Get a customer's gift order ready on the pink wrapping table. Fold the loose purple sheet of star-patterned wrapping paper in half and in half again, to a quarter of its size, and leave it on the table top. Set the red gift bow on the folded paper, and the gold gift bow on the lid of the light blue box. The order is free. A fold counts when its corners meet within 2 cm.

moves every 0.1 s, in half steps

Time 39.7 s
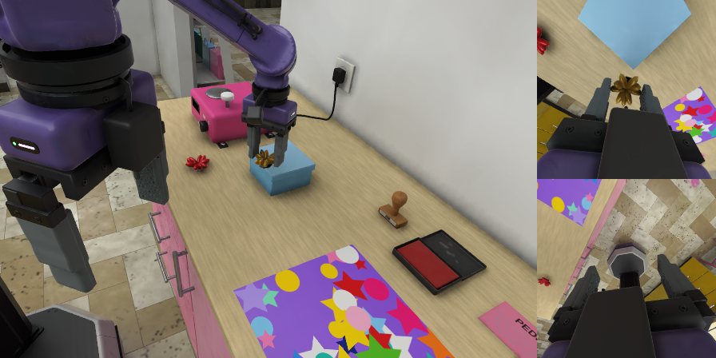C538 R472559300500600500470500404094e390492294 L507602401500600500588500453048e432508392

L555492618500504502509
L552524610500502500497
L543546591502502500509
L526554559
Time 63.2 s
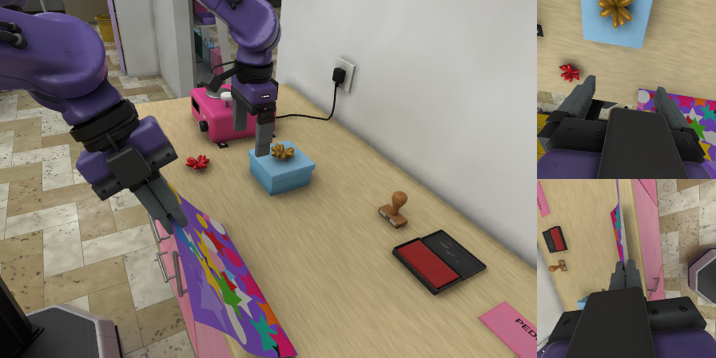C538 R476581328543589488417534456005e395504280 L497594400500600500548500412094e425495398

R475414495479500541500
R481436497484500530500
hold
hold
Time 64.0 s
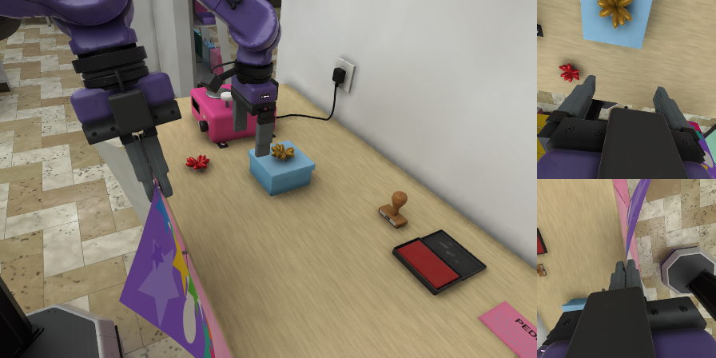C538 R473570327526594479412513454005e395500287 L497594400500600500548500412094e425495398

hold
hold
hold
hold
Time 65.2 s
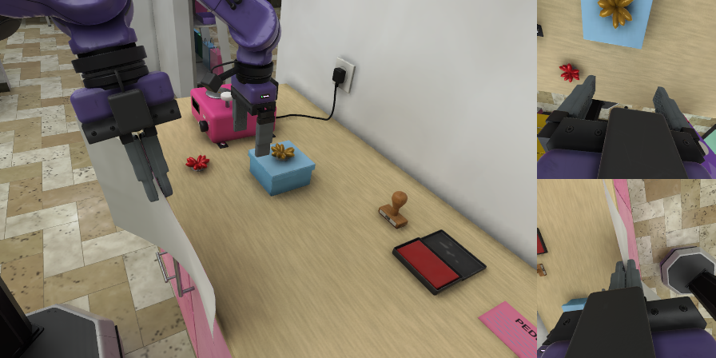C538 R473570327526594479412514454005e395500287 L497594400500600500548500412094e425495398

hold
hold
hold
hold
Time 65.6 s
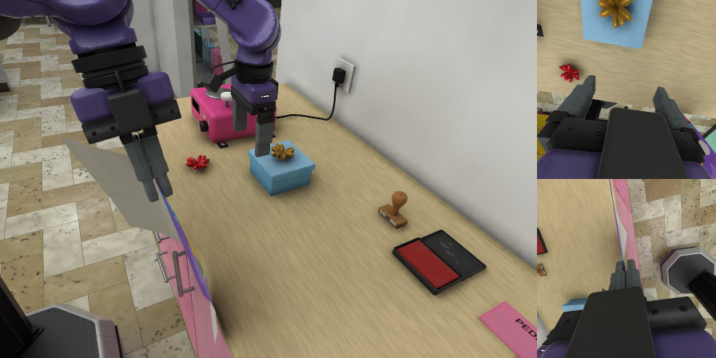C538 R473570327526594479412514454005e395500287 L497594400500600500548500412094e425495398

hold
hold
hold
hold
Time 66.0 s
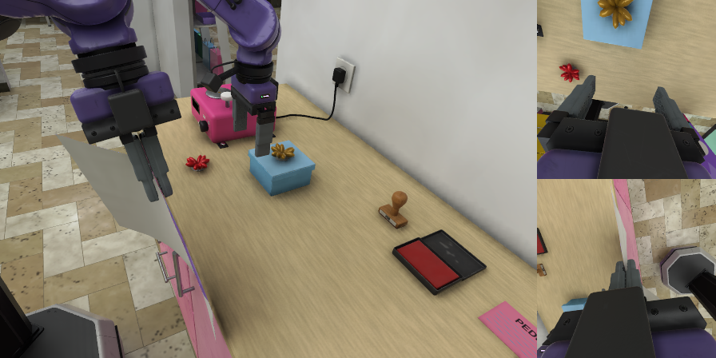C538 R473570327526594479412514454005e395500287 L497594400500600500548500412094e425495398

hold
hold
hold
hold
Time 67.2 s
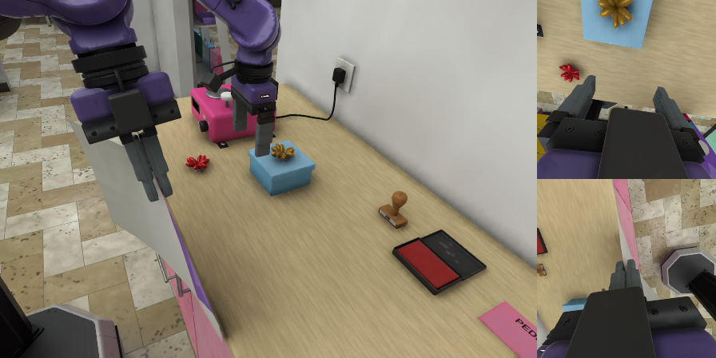C538 R473570327526594479412514454005e395500287 L497594400500600500548500412094e425495398

hold
hold
hold
hold
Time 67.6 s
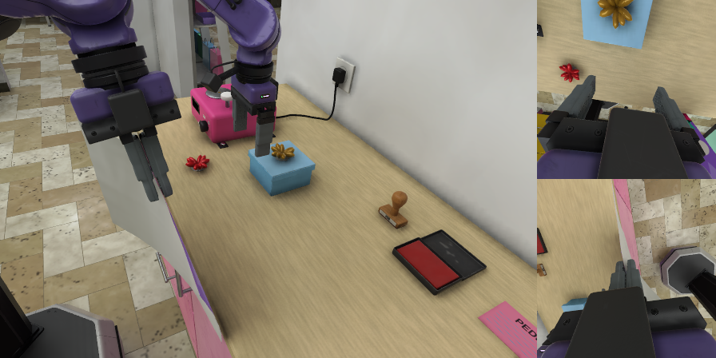C538 R473570327526594479412514454005e395500287 L497594400500600500548500412094e425495398

hold
hold
hold
hold
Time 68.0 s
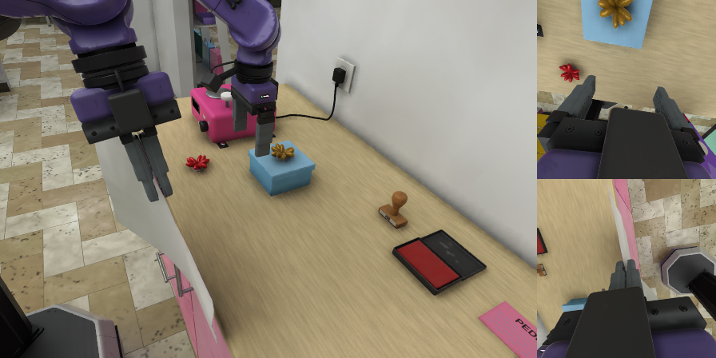C538 R473570327526594479412514454005e395500287 L497594400500600500548500412094e425495398

hold
hold
hold
hold
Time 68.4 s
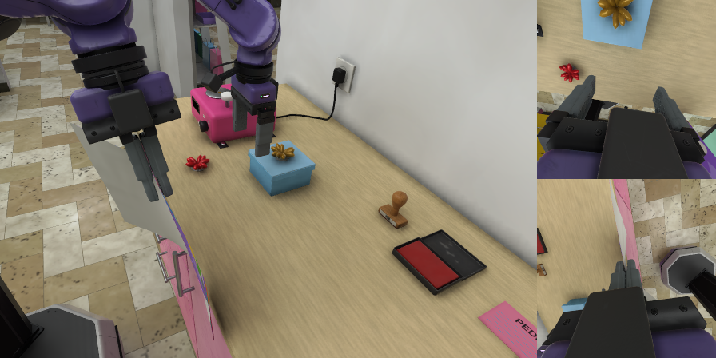C538 R473570327526594479412514454005e395500287 L497594400500600500548500412094e425495398

hold
hold
hold
hold
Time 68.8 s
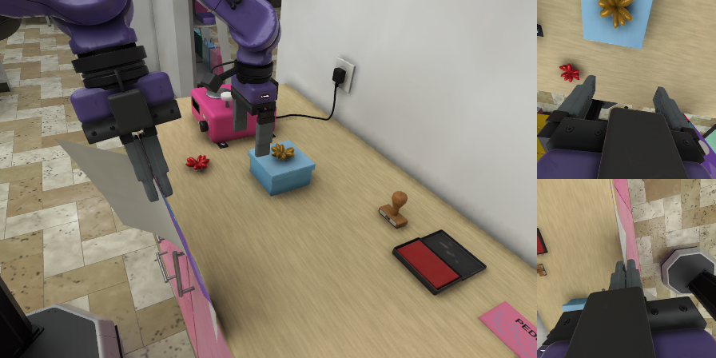C538 R473570327526594479412514454005e395500287 L497594400500600500548500412094e425495398

hold
hold
hold
hold
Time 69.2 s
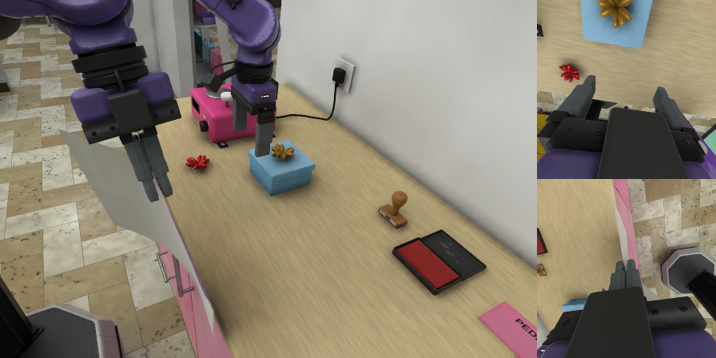C538 R473570327526594479412514454005e395500287 L497594400500600500548500412094e425495398

hold
hold
hold
hold
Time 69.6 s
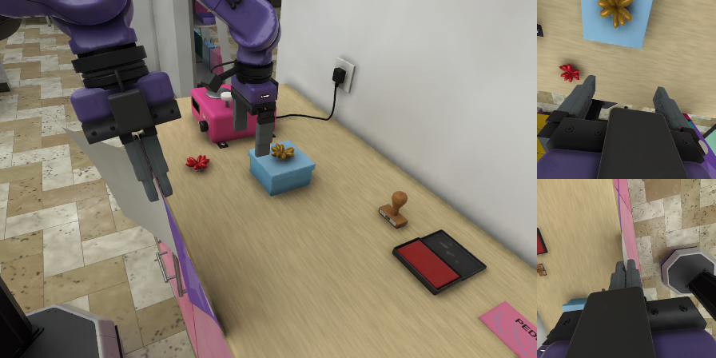C538 R473570327526594479412514454005e395500287 L497594400500600500548500412094e425495398

hold
hold
hold
hold
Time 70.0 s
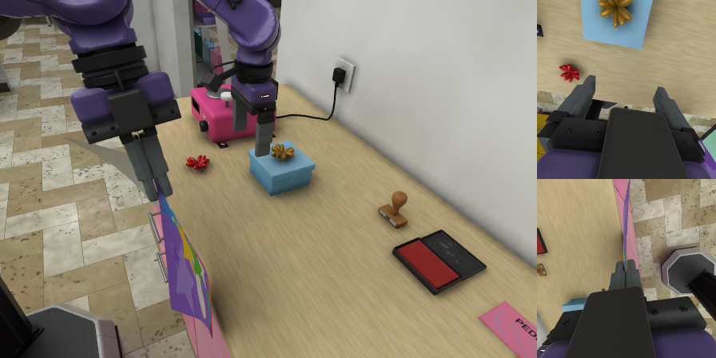C538 R473570327526594479412514454005e395500287 L497594400500600500548500412094e425495398

hold
hold
hold
hold
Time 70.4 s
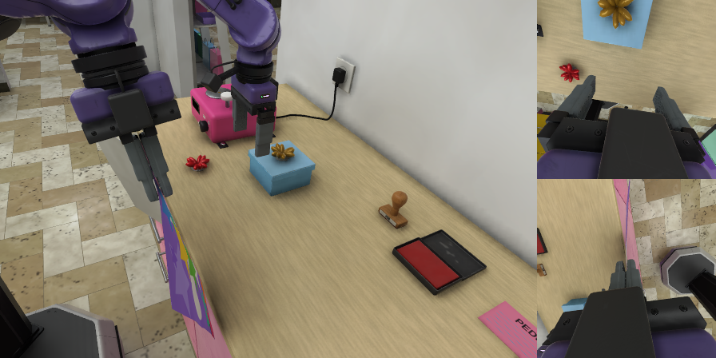C538 R473570327526594479412514454005e395500287 L497594400500600500548500412094e425495398

hold
hold
hold
hold
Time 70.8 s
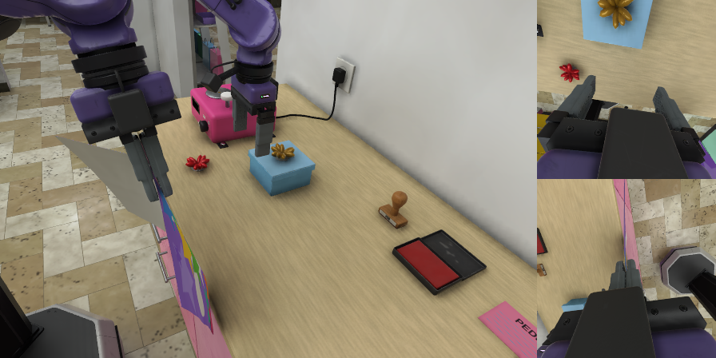C538 R473570327526594479412514454005e395500287 L497594400500600500548500412094e425495398

hold
hold
hold
hold
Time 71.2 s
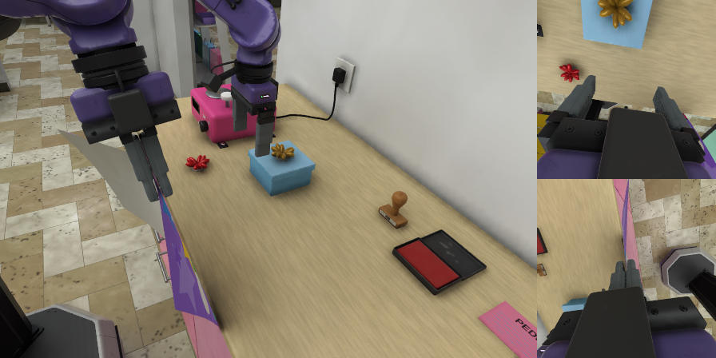C538 R473570327526594479412514454005e395500287 L497594400500600500548500412094e425495398

hold
hold
hold
hold
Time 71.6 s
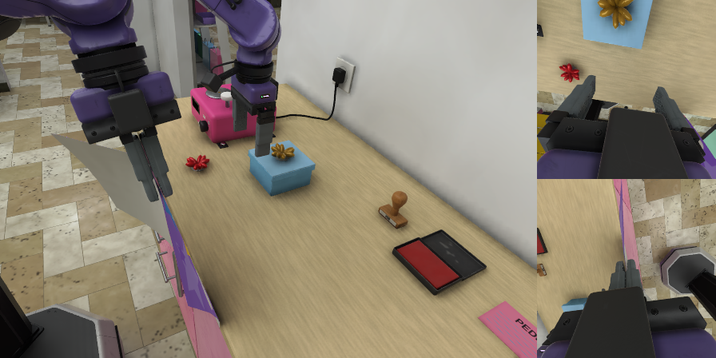C538 R473570327526594479412514454005e395500287 L497594400500600500548500412094e425495398

hold
hold
hold
hold
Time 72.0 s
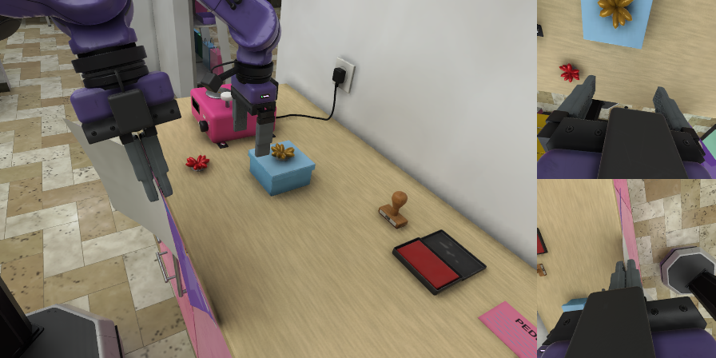C538 R473570327526594479412514454005e395500287 L497594400500600500548500412094e425495398

hold
hold
hold
hold
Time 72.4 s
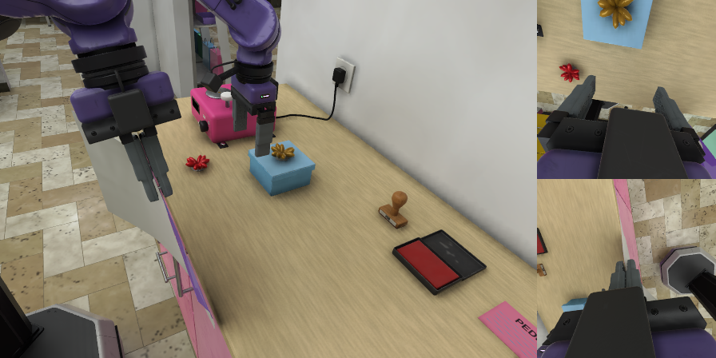C538 R473570327526594479412514454005e395500287 L497594400500600500548500412094e425495398

hold
hold
hold
hold
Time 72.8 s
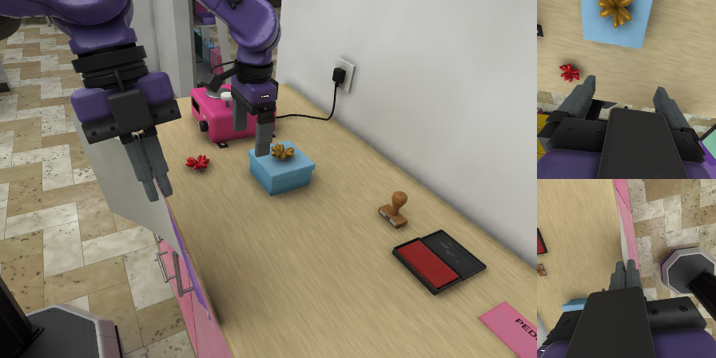C538 R473570327526594479412514454005e395500287 L497594400500600500548500412094e425495398

hold
hold
hold
hold
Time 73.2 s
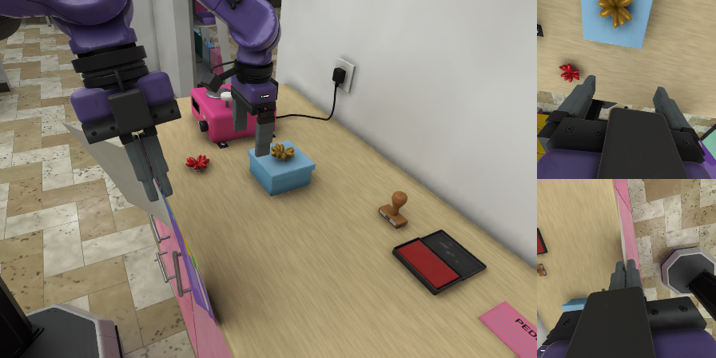C538 R473570327526594479412514454005e395500287 L497594400500600500548500412094e425495398

hold
hold
hold
hold
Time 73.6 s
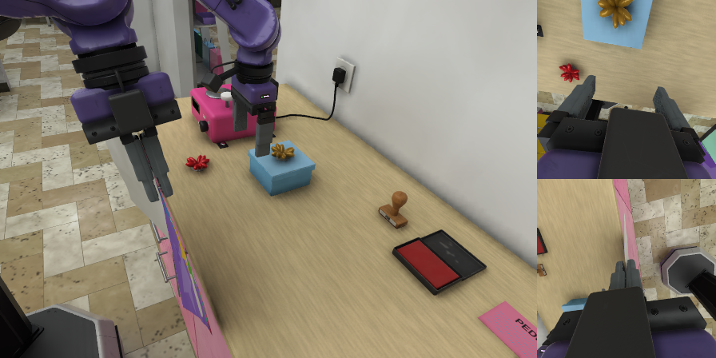C538 R473570327526594479412513454005e395500287 L497594400500600500548500412094e425495398

hold
hold
hold
hold
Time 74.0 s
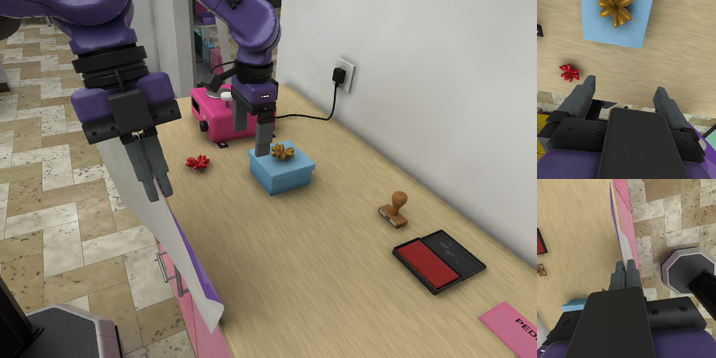C538 R473570327526594479412513454005e395500287 L497594400500600500548500412094e425495398

hold
hold
hold
hold
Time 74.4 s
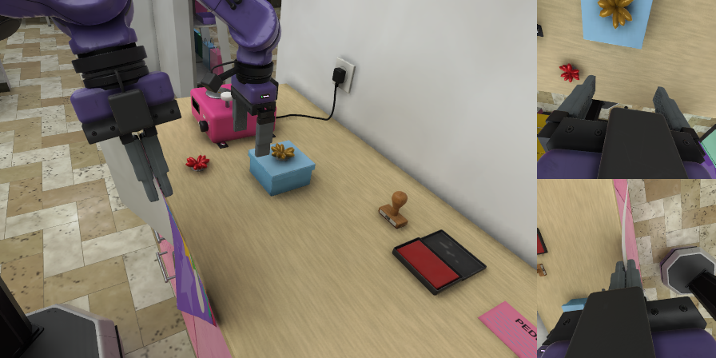C538 R473570327526594479412513454005e395500287 L497594400500600500548500412094e425495398

hold
hold
hold
hold
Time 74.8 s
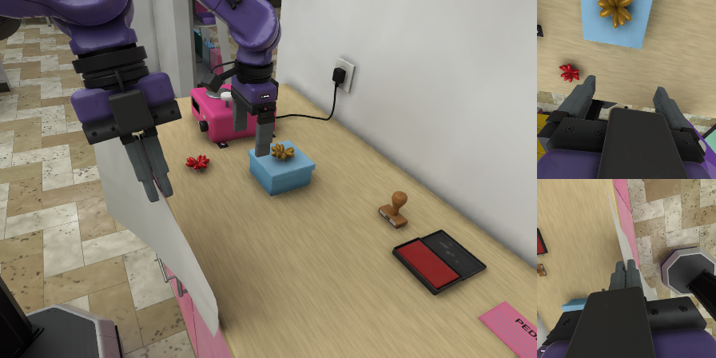C538 R473570327526594479412514454005e395500287 L497594400500600500548500412094e425495398

hold
hold
hold
hold
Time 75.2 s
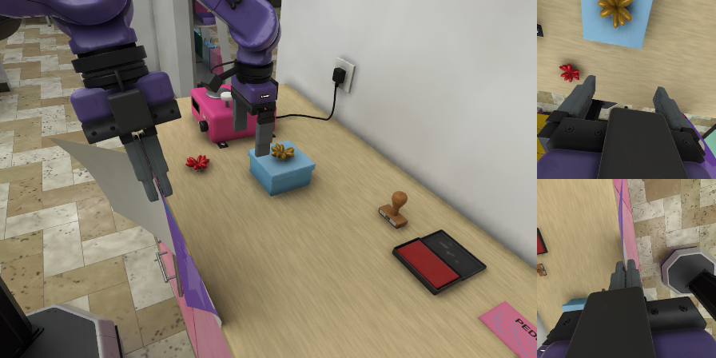C538 R473570327526594479412514454005e395500287 L497594400500600500548500412094e425495398

hold
hold
hold
hold
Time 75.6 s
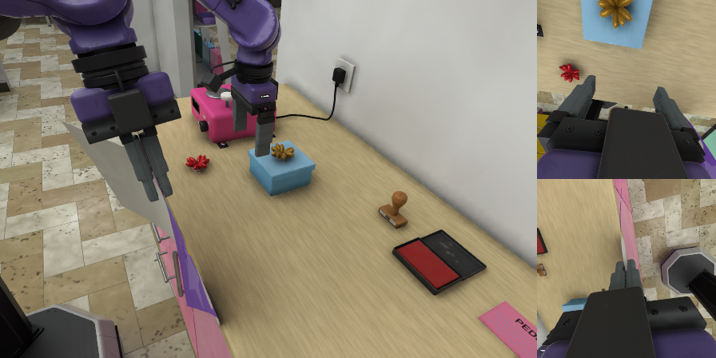C538 R473570327526594479412514454005e395500287 L497594400500600500548500412094e425495398

hold
hold
hold
hold
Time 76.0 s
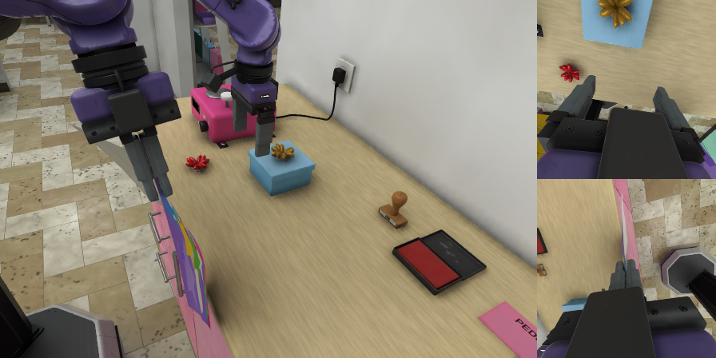C538 R473570327526594479412514454005e395500287 L497594400500600500548500412094e425495398

hold
hold
hold
hold
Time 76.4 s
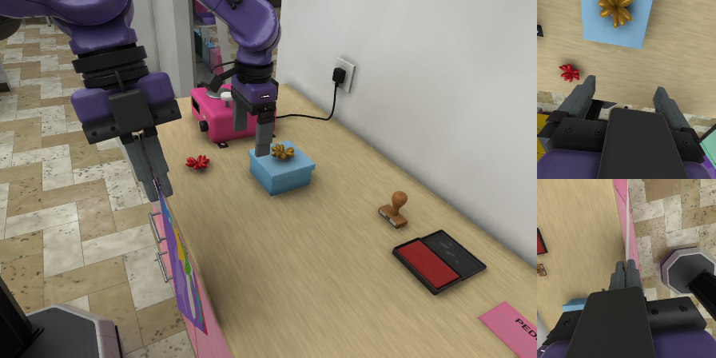C538 R473570327526594479412513454005e395500287 L497594400500600500548500412094e425495398

hold
hold
hold
hold
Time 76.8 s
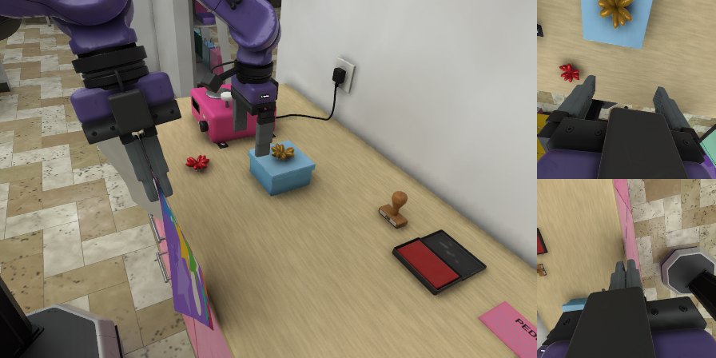C538 R473570327526594479412513454005e395500287 L497594400500600500548500412094e425495398

hold
hold
hold
hold
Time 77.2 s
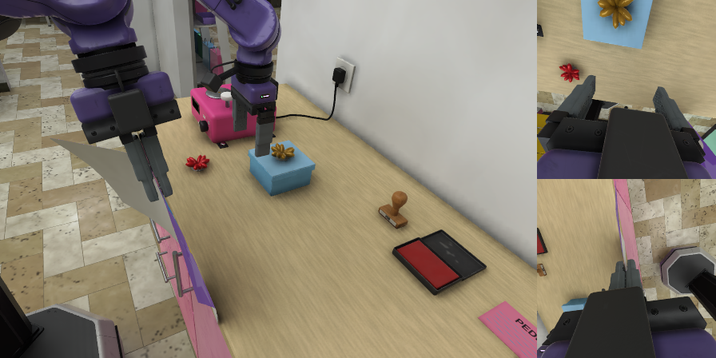C538 R473570327526594479412514454005e395500287 L497594400500600500548500412094e425495398

hold
hold
hold
hold
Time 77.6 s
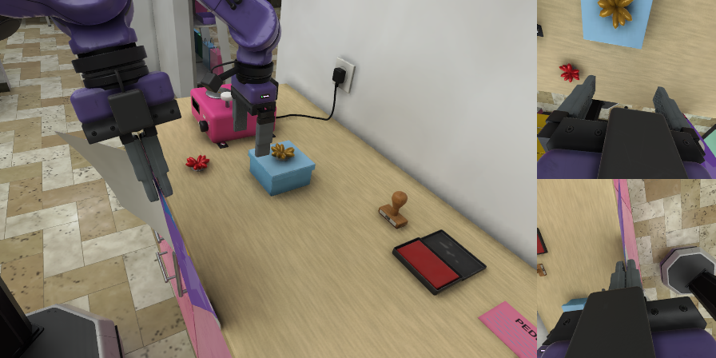C538 R473570327526594479412513454005e395500287 L497594400500600500548500412094e425495398

hold
hold
hold
hold
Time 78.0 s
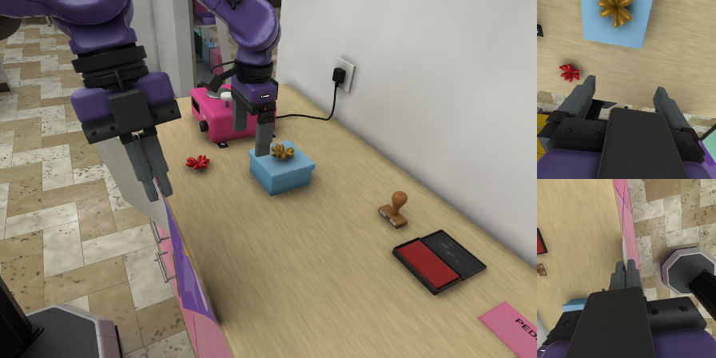C538 R473570327526594479412514454005e395500287 L497594400500600500548500412094e425495398

hold
hold
hold
hold
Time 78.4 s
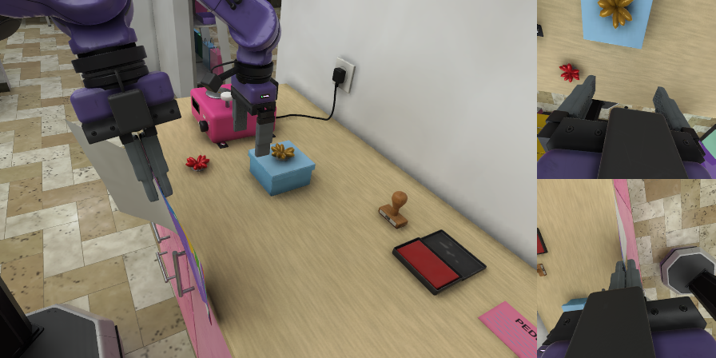C538 R473570327526594479412514454005e395500287 L497594400500600500548500412094e425495398

hold
hold
hold
hold
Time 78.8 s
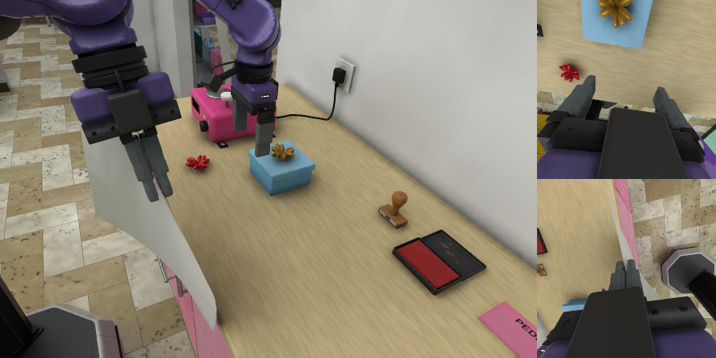C538 R473570327526594479412513454005e395500287 L497594400500600500548500412094e425495398

hold
hold
hold
hold
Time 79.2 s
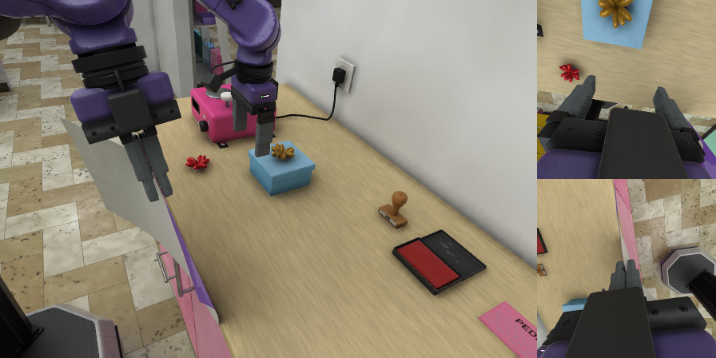C538 R473570327526594479412513454005e395500287 L497594400500600500548500412094e425495398

hold
hold
hold
hold
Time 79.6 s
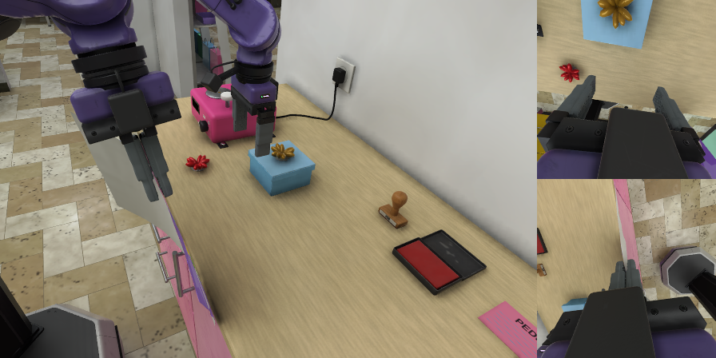C538 R473570327526594479412513454005e395500287 L497594400500600500548500412094e425495398

hold
hold
hold
hold
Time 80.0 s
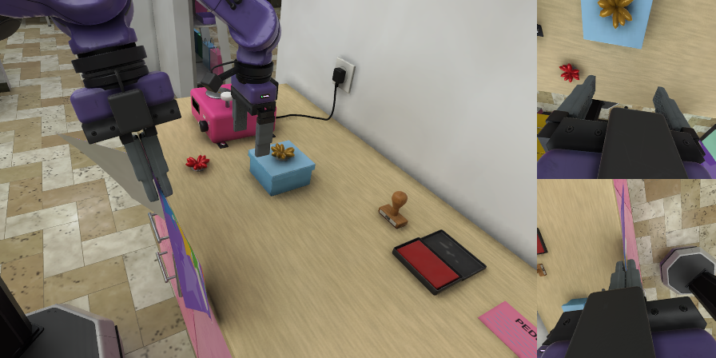C538 R473570327526594479412513454005e395500287 L497594400500600500548500412094e425495398

hold
hold
hold
hold
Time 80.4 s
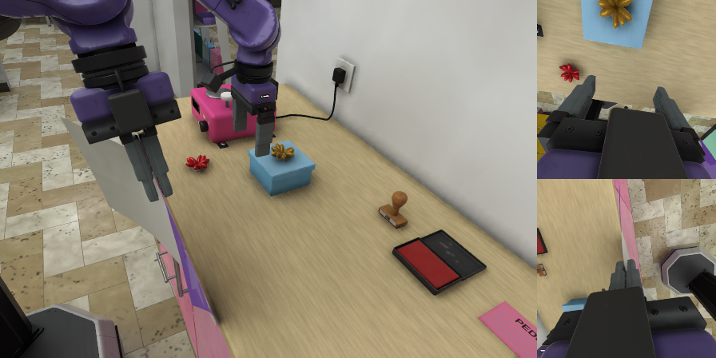C538 R473570327526594479412514454005e395500287 L497594400500600500548500412094e425495398

hold
hold
hold
hold
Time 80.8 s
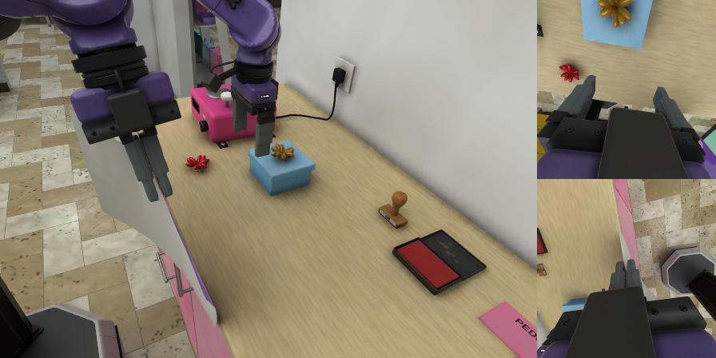C538 R473570327526594479412513454005e395500287 L497594400500600500548500412094e425495398

hold
hold
hold
hold
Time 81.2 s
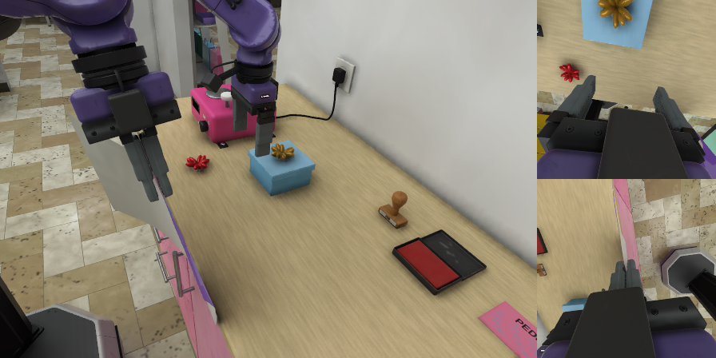C538 R473570327526594479412513454005e395500287 L497594400500600500548500412094e425495398

hold
hold
hold
hold
